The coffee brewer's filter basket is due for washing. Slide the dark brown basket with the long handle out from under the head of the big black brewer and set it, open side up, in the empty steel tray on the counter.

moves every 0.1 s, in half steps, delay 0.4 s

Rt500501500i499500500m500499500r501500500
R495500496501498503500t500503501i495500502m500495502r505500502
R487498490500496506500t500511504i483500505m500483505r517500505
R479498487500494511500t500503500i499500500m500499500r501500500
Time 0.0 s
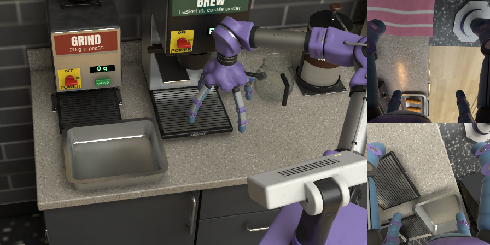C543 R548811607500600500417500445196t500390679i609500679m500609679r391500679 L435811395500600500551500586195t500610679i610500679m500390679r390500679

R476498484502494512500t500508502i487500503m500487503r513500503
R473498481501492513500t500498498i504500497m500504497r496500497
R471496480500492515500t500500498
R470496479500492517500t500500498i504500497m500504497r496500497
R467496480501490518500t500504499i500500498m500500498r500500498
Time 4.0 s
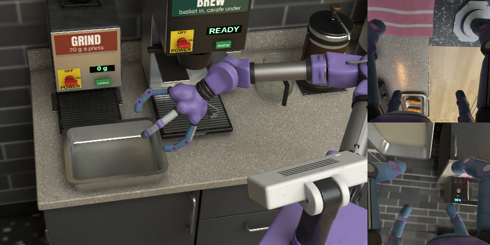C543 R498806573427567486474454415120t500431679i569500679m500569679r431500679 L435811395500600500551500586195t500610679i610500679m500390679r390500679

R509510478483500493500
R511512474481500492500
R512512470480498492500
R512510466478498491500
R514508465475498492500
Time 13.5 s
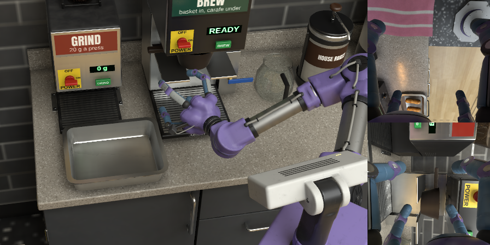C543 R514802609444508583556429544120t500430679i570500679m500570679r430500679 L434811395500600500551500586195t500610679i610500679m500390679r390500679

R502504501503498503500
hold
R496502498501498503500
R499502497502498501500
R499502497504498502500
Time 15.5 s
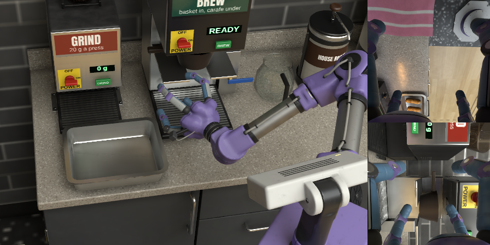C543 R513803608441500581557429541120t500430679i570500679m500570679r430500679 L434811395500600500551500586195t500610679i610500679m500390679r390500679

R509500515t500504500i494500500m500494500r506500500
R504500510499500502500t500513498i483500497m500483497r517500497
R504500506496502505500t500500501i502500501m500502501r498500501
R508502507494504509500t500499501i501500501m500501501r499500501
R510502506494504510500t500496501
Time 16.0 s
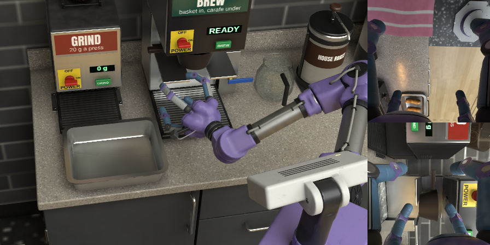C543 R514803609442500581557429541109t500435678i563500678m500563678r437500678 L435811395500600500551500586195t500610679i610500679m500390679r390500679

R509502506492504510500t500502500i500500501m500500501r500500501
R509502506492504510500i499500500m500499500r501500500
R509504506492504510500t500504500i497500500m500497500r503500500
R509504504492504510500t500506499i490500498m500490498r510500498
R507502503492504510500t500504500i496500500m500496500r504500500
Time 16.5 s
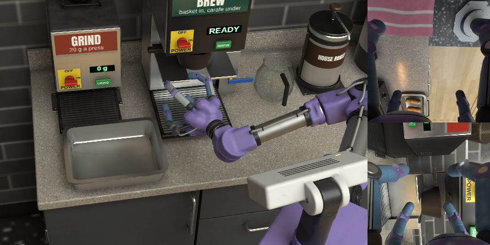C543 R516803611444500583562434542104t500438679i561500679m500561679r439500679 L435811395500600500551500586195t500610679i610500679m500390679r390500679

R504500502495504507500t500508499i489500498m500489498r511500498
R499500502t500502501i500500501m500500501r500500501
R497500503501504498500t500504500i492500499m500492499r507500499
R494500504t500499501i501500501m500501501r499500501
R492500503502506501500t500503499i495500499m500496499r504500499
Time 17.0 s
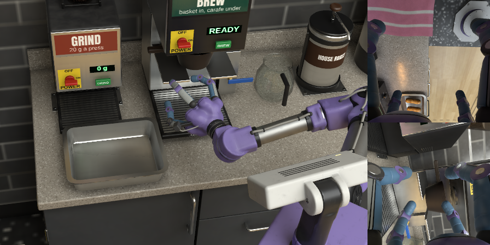C543 R518804613447502585569443545091t500444678i554500678m500554678r446500678 L435811395500600500551500586195t500610679i610500679m500390679r390500679

R486500503502506501500t500500501i501500501m500501501r499500501
R483500504503508499500t500504499i495500499m500495499r505500499
R483500506503508499500t500503501i499500501m500499501r501500501
R484498507503508499500t500508498i490500498m500490498r510500498
R485498505503508499500t500504501i499500501m500498501r502500501
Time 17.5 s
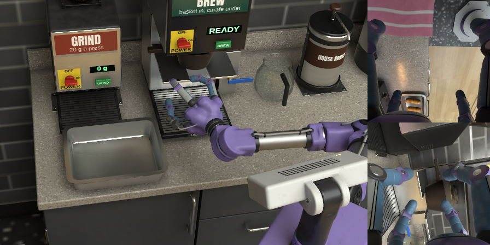C543 R518804614449503586570443543082t500448679i549500678m500549678r450500678 L435811395500600500551500586195t500610679i610500679m500390679r390500679

R486498507503508499500t500507498i490500497m500490497r510500497
R484500507501510498500t500501501i501500501m500501501r500500501
R484498507502510496500t500504498i493500498m500493498r507500498
R483498506502510496500t500501501i501500502m500501502r499500502
R484498508503512497500t500505498i493500498m500493498r507500498
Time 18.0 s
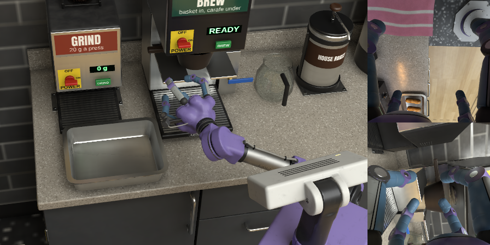C543 R514803615456502590572441537069t500455679i543500678m500543678r456500678 L435811395500600500551500586195t500610679i610500679m500390679r390500679

R482498508503512499500t500502501i501500501m500500501r499500501
R483496506501512498500t500503499i494500498m500494498r505500498
R483496506502512496500t500508497i487500495m500487495r513500495
R483496506502514496500t500501500i498500500m500498500r502500500
R481496505502514496500t500508498i490500497m500490497r511500497
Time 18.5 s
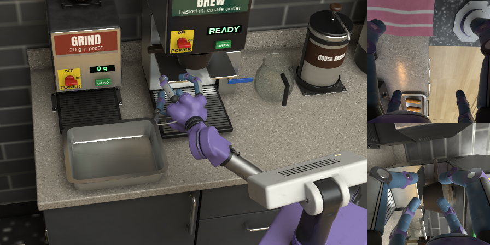C543 R510803618465502594573438529059t500460677i538500677m500538677r462500677 L435811395500600500551500586195t500610679i610500679m500390679r390500679

R481496505502512496500t500498503i506500504m500506504r494500504
R481494503502512496500t500498501i502500502m500502502r498500502
R483496504502512496500t500505498i491500497m500491497r508500497
R482496501501512498500t500502501i499500502m500500502r501500502
R484494502503512499500
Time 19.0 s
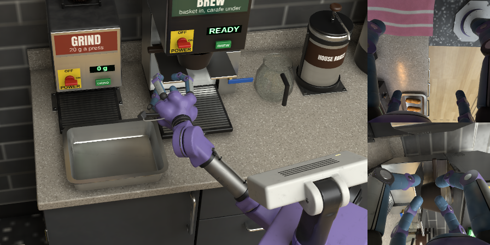C543 R505802619475502597574436520044t500467676i530500675m500530675r470500675 L435811395500600500551500586195t500610679i610500679m500390679r390500679

R482494501502512496500t500499503m500504504r496500504
R484496502502512496500t500501500i498500500m500498500r502500500
R485494500502512496500t500508497i488500495m500487495r512500495
R485496500502512496500t500502500i501500500m500501500r499500500
R486496498501510498500t500500501i503500501m500503501r497500501
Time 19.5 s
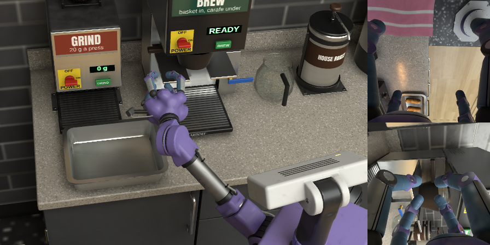C543 R501801620485502599574434513043t500468678i529500678m500529678r470500678 L435811395500600500551500586195t500610679i610500679m500390679r390500679

R487496499501510498500
R489494500501508498500
R487496499501508498500
R490496498501508498500
R490498498501506498500
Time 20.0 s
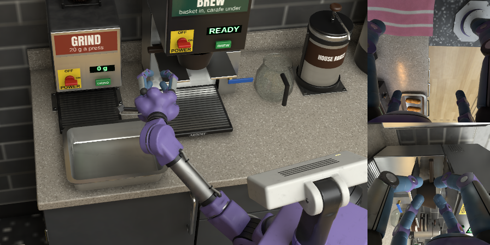C543 R498799621496501600573431504039t500470678i529500678m500529678r471500678 L435811395500600500551500586195t500610679i610500679m500390679r390500679

R492496499501506498500
R494498500501504498500
R494498498501504498500
R496498498
hold
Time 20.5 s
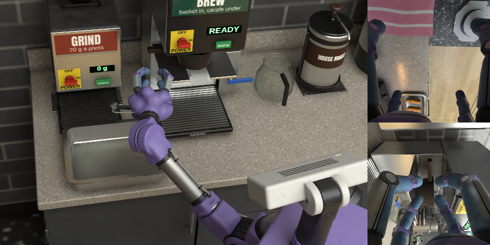C543 R495798620503500600571430498041t500470679i530500679m500530679r470500679 L435811395500600500551500586195t500610679i610500679m500390679r390500679

hold
hold
R501498509t500502499i497500499m500497499r503500499
R499498519500502500500t500508496i489500495m500489495r511500495
R498500527t500503499i496500499m500496499r504500499
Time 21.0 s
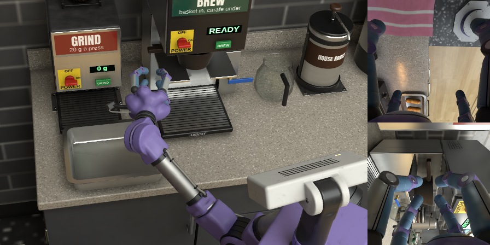C543 R494798620505500600571429496041t500470679i530500679m500530679r470500679 L435811395500600500551500586195t500610679i610500679m500390679r390500679

R497502529498502499500t500508497i489500495m500489495r511500495
R497500533t500511495i484500492m500484492r516500492
R498498536497502501500t500499501i501500501m500500501r500500501
R498500538t500493504i510500505m500510505r490500505
R498500538
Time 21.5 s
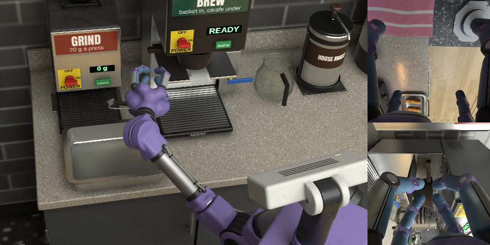C543 R494798624506500600570429496030t500474677i524500676m500524676r476500676 L435811395500600500551500586195t500610679i610500679m500390679r390500679

R497500540498502499500m500509504
R497500540
R495500539
R496500537498502499500
R497498533
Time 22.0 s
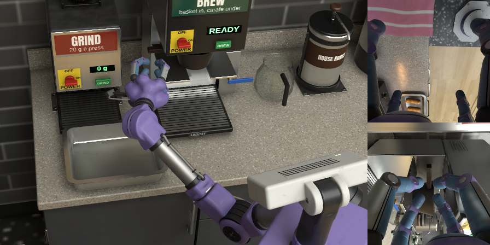C543 R493798634508501600570429495034t500473679i526500678m500526678r474500678 L435811395500600500551500586195t500610679i610500679m500390679r390500679

R499500530
R500500528499500502500
R497500523
R499500513
hold
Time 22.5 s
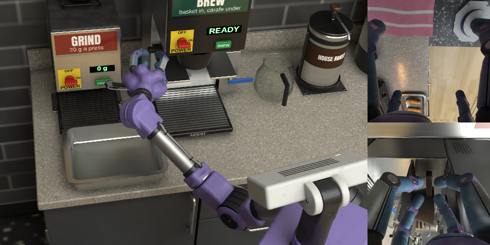C543 R492798644510502599570429494037t500472679i527500678m500528679r472500678 L435811395500600500551500586195t500610679i610500679m500390679r390500679

hold
hold
R499500502496500500500
R498498506494500500500
R499498508
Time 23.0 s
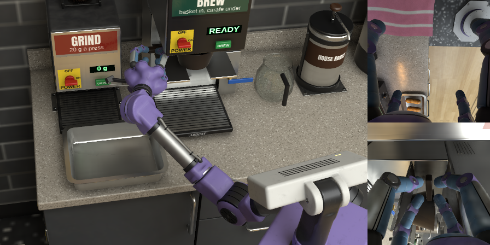C543 R492798648510503599571429495037t500472679i527500678m500528679r472500678 L435811395500600500551500586195t500610679i610500679m500390679r390500679

R503500508
R504500510
R504500512
R504500512
R506500513
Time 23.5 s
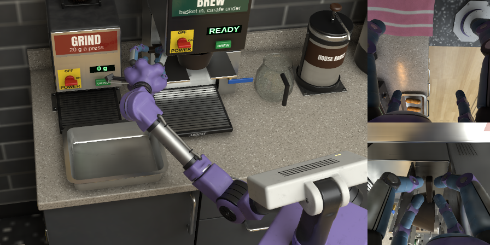C543 R492798649510506599571429497037t500472679i527500678m500528679r472500678 L435811395500600500551500586195t500610679i610500679m500390679r390500679

R507498516
R507500516
R505500515
R504500512
R504500510
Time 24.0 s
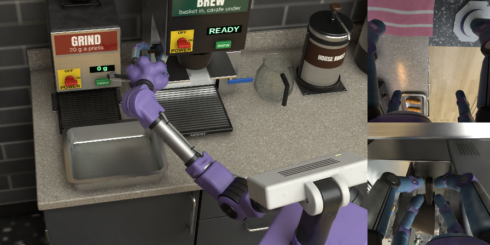C543 R494798652510505599571429497037t500472679i527500678m500528679r472500678 L435811395500600500551500586195t500610679i610500679m500390679r390500679

R503500508
R502500505
hold
hold
R498500504
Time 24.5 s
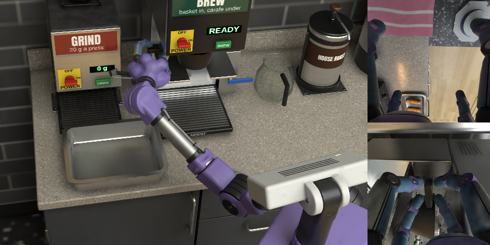C543 R495798655510506599571429497037t500472679i527500678m500528679r472500678 L435811395500600500551500586195t500610679i610500679m500390679r390500679

R500500506m500499500
Rt500504498i496500498m500494497r505500498
Rt500502500i499500501m500498500r501500501
Rt500505498i494500498m500493497r506500498
Rt500511495i484500492m500484492r516500492
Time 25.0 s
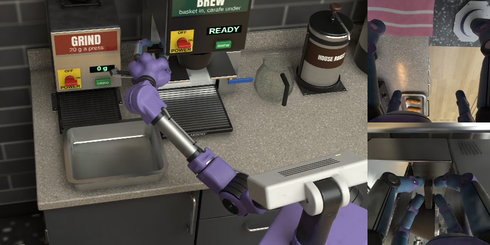C543 R495797656510505599571429497037t500472679i527500678m500528679r472500678 L435811395500600500551500586195t500610679i610500679m500390679r390500679

Rt500514493i480500489m500480489r520500489
Rt500511494i486500492m499485492r515501492
Rt500512494i487496493m496485492r514504492
Rt500514492i484494491m494483490r516505491
Rt500516491i481493489m494479488r519505489
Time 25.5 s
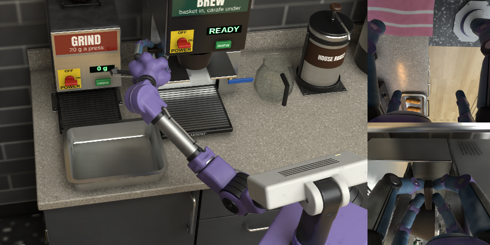C543 R495798657510505599571429497023t500478677i521501676m501520676r479499676 L435811395500600500551500586195t500610679i610500679m500390679r390500679

Rt500518489i477493486m494476485r522506486
Rt500520487i474492483m493473482r525506483
R500500496r525507483
R501500492i475491483m492474482
R502500490t500520487
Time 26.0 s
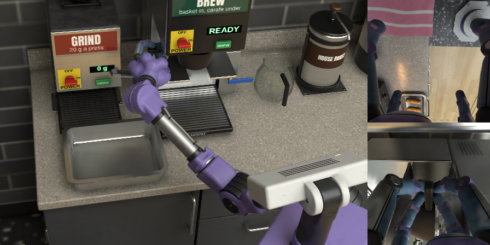C543 R495797657510505599570429497019t500480676i518503674m504518675r482497674 L435811395500600500551500586195t500610679i610500679m500390679r390500679

R503500486
R505500483i475489483m491474482r524509483
R505500478499502502500
R505498478
R505500476i475488483m490473482r525510483
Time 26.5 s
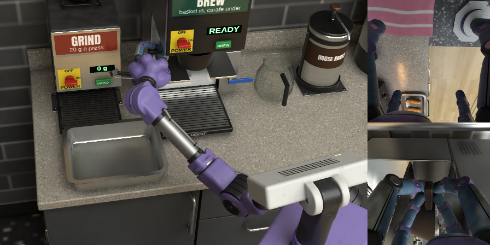C543 R495798655510505599570429497018t500480676i517504674m504517675r482497674 L435811395500600500551500586195t500610679i610500679m500390679r390500679

R505500476
R505500478i476487483m489473481
R505500478
R505500476t501521486i476486483r525511483
R505498476
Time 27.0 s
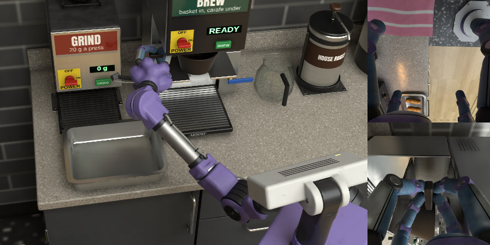C543 R497797649510506599571429497018t500480676i517503674m504517675r482497674 L435811395500600500551500586195t500610679i610500679m500390679r390500679

R505498478t501521487i476485484m488474482r525512483
R505498478
R504498480t501521486i476483483m487473481r525513482
R505496483
R504494484
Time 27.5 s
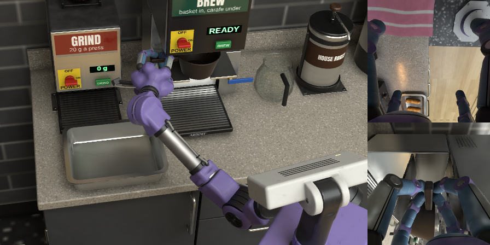C543 R498797643510505599571429497018t500480676i518503674m504517675r482497674 L435811395500600500551500586195t500610679i610500679m500390679r390500679

R503494488t501521486i476482483m486474481r525514482
R501494492t501521486i476481483r525515482
R500496494t501521486
Rt501521486i476480483r525516482
Rt501521486m486474481
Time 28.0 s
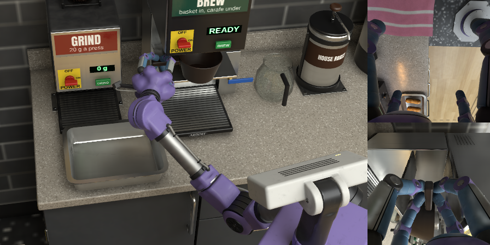C543 R499796638510506599571429497018t500480676i518503674m503517675r482497674 L435811395500600500551500586195t500610679i610500679m500390679r390500679

Rt501521486i476479483r525517482
R500498500t502522486m485474481
R500498500501500498500t502522486
Rt502522486r526518482
R502500496t502521486
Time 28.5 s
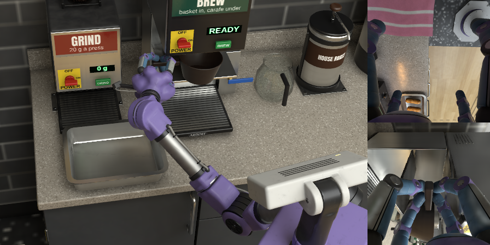C543 R499796637511506599571430497018t500480675i518503674m503517675r482497674 L435811395500600500551500586195t500610679i610500679m500390679r390500679

R502498490t502521486m484473481r525519482
R503498486t502521486
R504496484t502521486
R505496483t502521486m484473480r525520482
R505496478t502521486
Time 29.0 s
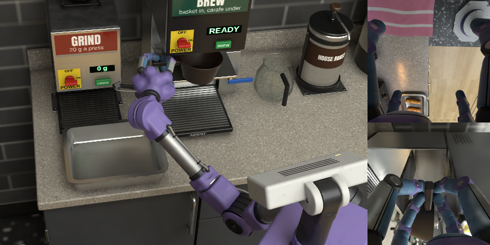C543 R499795637511506599571429496018t500480675i518503674m503517675r482497675 L435811395500600500551500586195t500610679i610500679m500390679r390500679

R504498474t502521486m483473480
R506498470t502521486
R507498466t502521486
R506496464t502521486
R503496460t502521486i477479483
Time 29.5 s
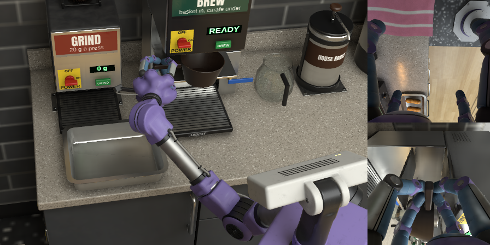C543 R500795632511506599571429496018t500480675i517503674m502518675r482497675 L435811395500600500551500586195t500610679i610500679m500390679r390500679

R501496460t502521486m482473480
R498496458t502521486
R491496458t502521486
R482498460498500499500t502521486m482472479
R472498463496500498500t502521486
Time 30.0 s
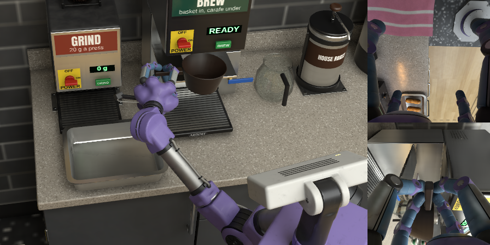C543 R501794622510506599571429497018t500480675i517503674m502518675r482497675 L435811395500600500551500586195t500610679i610500679m500390679r390500679

R464496466494498498500t502521486r525521482
R456498469494498500500t502521486m481472479
R451498476493498501500t502522486
R450498480493498501500t502522486
R450500484491496501500t502521486
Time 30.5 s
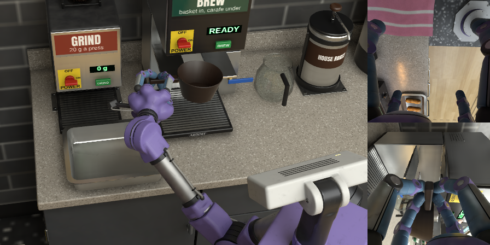C543 R497793612510508599571429498018t500480675i517503674m502518675r482497675 L435811395500600500551500586195t500610679i610500679m500390679r390500679

R449502488490496503500t502521486
R448502494490496503500t502521486
R447506498490496503500t502522486
R448508501490496503500t502522486
R448512501490496504500t502522486
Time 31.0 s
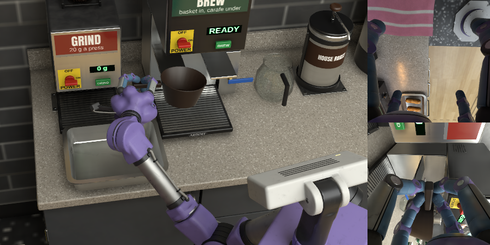C543 R485794606508514599571430504018t500480675i517503674m502518675r482497675 L435811395500600500551500586195t500610679i610500679m500390679r390500679

R450514501491496505500t502522486
R452518502491496505500t502522486
R454524501494498504500t502522486
R457526500496498505500t502522486
R460532499498498506500t502522485
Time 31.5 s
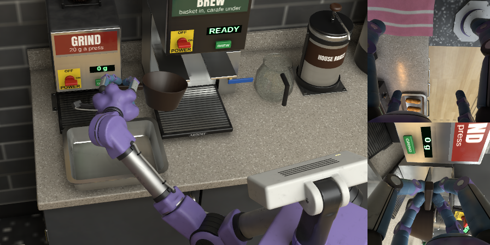C543 R470796606504524597574434513018t500481675i517503674m502518675r482497675 L435811395500600500551500586195t500610679i610500679m500390679r390500679

R463534500498500506500t502522485
R466540499498500504500t502522485
R468540498498498504500t502522486
R473540498t502522486
R477540497499500502500t502522485
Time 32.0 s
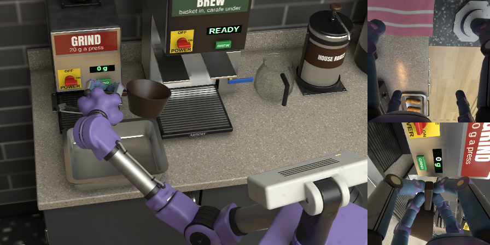C543 R459803606502528596577439516018t500481675i517503674m502518675r482497675 L435811395500600500551500586195t500610679i610500679m500390679r390500679

R481544499t502522485
R485544500t502522485
R489546500t502522485
R489546500t502522485
R491544501t502522485
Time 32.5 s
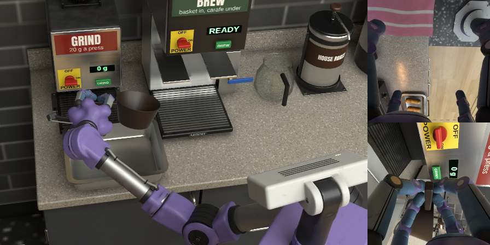C543 R451814606502529596579441516018t500481675i517503674m502518675r482497675 L435811395500600500551500586195t500610679i610500679m500390679r390500679

R495538502t502522485
R497538501t502522485
R498536499t502522485
R498536499t502522485
R500532500t502522485
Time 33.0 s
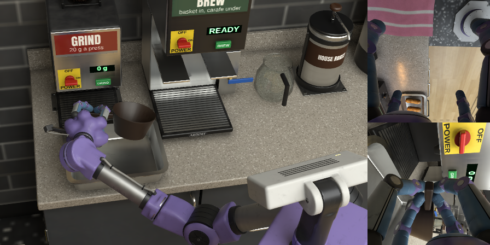C543 R448826606502529596579441516018t500481675i517503674m502518675r482497675 L435811395500600500551500586195t500610679i610500679m500390679r390500679

R500528500t502522485
R500526500t502522485
R499520502t502522485
R499518502t502522485
R500514500t503522485
